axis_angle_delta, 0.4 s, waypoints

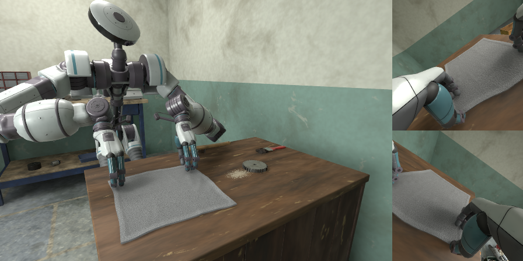R 611 -133 22, 6 0 -100, 100 -5 6, 41, tips 21 28 153, 30 89 154, 6 89 154. L 621 131 22, 5 0 -100, -100 7 -5, 42, tips 22 -27 153, 30 -89 154, 6 -89 154. Camera 1335 -234 369, -84 48 -25, 50 87 0

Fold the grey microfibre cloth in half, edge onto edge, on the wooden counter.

right position: 0.0 0.0 -0.2; gripper: 3.2; thumb: 0.0 0.5 0.0; index: 0.0 -0.4 0.0; middle: 0.0 -0.4 0.0
left position: 0.0 0.0 -0.3; rotation: 0.66 -0.70 0.27 0.1; gripper: 3.2; thumb: 0.0 -0.5 0.1; index: 0.0 0.4 0.0; middle: 0.0 0.5 0.0
